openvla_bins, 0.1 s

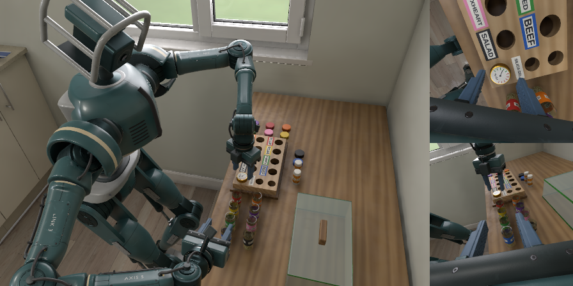R 11 223 933, 34 -35 87, 94 20 -29, 48. L 96 96 1193, 4 73 69, 70 47 -54, 54. Base. Camera 1752, -5 -74 -67

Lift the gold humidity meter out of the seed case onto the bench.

128 128 128 128 128 128 112 128 132 131 128 128 128 124 128 128 128
